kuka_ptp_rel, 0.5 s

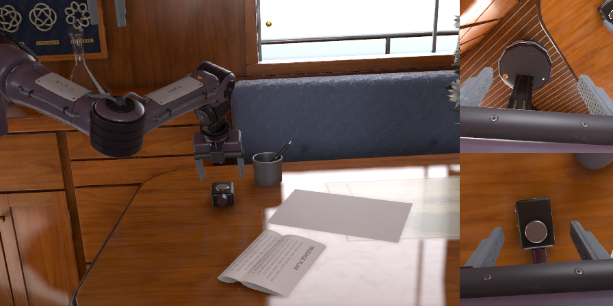R joints 35 66 -32 92 -74 -9 58, 529 -363 78, 31 25 -92, 68 -74 3, 85. L joints 163 -10 -134 79 -32 81 -165, 438 -73 449, 0 0 -100, 0 -100 0, 110. Torso joints 684. Camera -375 -1351 595, 65 69 -33, 71 -70 -5

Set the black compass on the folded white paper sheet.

R: PTP_REL {A1 1.75, A2 -1.66, A3 -0.84, A4 -2.03, A5 -0.61, A6 0.88, A7 -1.41}
L: PTP_REL {A1 0.00, A2 -0.05, A3 -0.02, A4 -0.09, A5 0.01, A6 0.08, A7 -0.01}
